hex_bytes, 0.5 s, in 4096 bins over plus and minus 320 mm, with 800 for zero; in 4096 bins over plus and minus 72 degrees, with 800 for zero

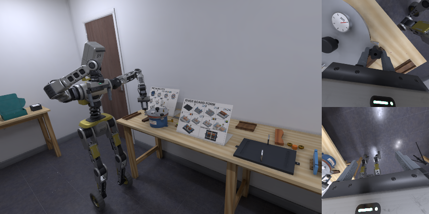R -374 262 946, 0 100 0, -64 0 -77, 110. L -199 534 1525, 0 100 0, -98 0 21, 34. Base. Camera 699, -3 33 94, 100 9 0

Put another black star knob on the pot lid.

8008008008008008000008077FC826800800800C74800800800
